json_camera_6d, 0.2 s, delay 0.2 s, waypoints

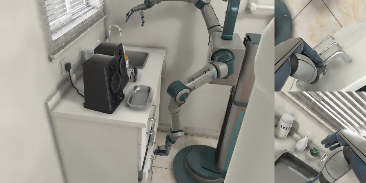R -19 -467 1572, -21 85 48, -97 -26 3, 93, tips 15 -10 122, 21 103 119, 4 105 123, -13 105 119, -28 102 98. L 116 393 1506, -87 30 40, -45 -80 -39, 0, tips 15 -44 121, 21 -54 121, 5 -50 122, -12 -54 119, -27 -58 108. Camera 1161, 0 -85 -53
{"right": {"position": [-0.019, -0.467, 1.572], "rotation": [-0.151, 0.461, -0.874, -0.966, -0.257, 0.031], "gripper": 0.093, "thumb": [0.015, -0.010, 0.122], "index": [0.021, 0.103, 0.119], "middle": [0.004, 0.105, 0.123], "ring": [-0.013, 0.105, 0.119], "little": [-0.028, 0.102, 0.098]}, "left": {"position": [0.116, 0.393, 1.506], "rotation": [-0.202, 0.514, -0.833, -0.455, -0.803, -0.385], "gripper": 0.000, "thumb": [0.015, -0.044, 0.121], "index": [0.021, -0.054, 0.121], "middle": [0.005, -0.050, 0.122], "ring": [-0.012, -0.054, 0.119], "little": [-0.027, -0.058, 0.108]}}

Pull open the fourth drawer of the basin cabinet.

{"right": {"position": [-0.018, -0.468, 1.571], "rotation": [-0.151, 0.461, -0.875, -0.966, -0.258, 0.031], "gripper": 0.093, "thumb": [0.015, -0.010, 0.122], "index": [0.021, 0.103, 0.119], "middle": [0.004, 0.105, 0.123], "ring": [-0.013, 0.105, 0.119], "little": [-0.028, 0.101, 0.098]}, "left": {"position": [0.195, 0.400, 1.492], "rotation": [-0.202, 0.516, -0.832, -0.502, -0.784, -0.365], "gripper": 0.001, "thumb": [0.022, -0.083, 0.093], "index": [0.020, -0.033, 0.110], "middle": [0.005, -0.037, 0.115], "ring": [-0.012, -0.049, 0.117], "little": [-0.027, -0.057, 0.107]}}
